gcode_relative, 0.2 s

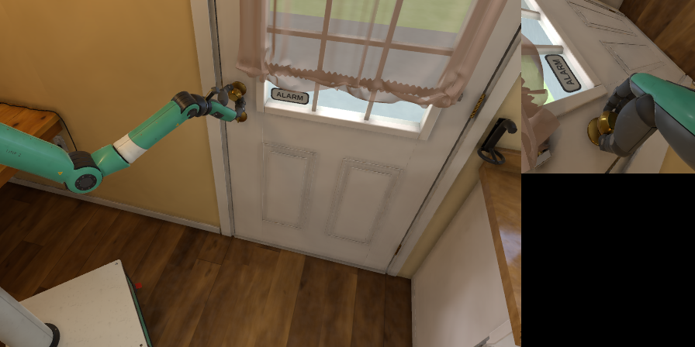R 888 177 1058, 71 70 1, 37 -37 -85, 42, tips 19 27 153, 31 89 154, 6 90 154. Camera 419 -849 1807, 34 60 -72, 87 -49 1

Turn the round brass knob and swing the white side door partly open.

G91 G1 X-0.2 Y-0.4 Z-0.4 A12.4 B12.0 C1.4 S27.4
